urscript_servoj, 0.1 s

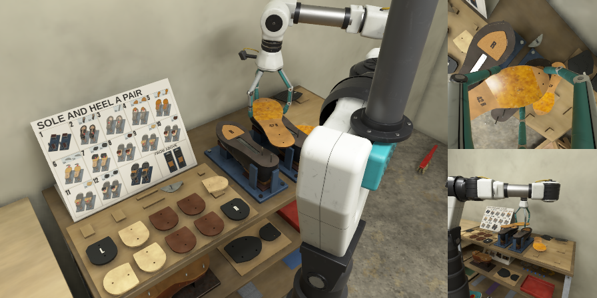R joints 87 92 -82 113 -89 90 -58, 383 -427 177, 5 1 -100, -18 -98 -2, 113, tips 0 -61 199, 51 31 199, -59 34 199. Torso joints 362. Base. Camera -67 510 823, 42 -66 -62, -84 -54 0
servoj([1.5097, 1.6015, -1.4250, 1.9804, -1.5587, 1.5676, -1.0064])
rq_move(90)
set_thumb([0.000, -0.061, 0.199])
set_index([0.051, 0.031, 0.199])
set_middle([-0.059, 0.034, 0.199])
set_torso([0.362])
set_base([0.000, 0.000, 0.0000])

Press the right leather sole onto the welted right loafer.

servoj([1.5004, 1.4440, -1.4074, 1.9693, -1.5710, 1.5679, -1.1235])
rq_move(111)
set_thumb([-0.001, -0.044, 0.199])
set_index([0.028, 0.021, 0.198])
set_middle([-0.031, 0.016, 0.199])
set_base([0.000, 0.000, 0.0002])
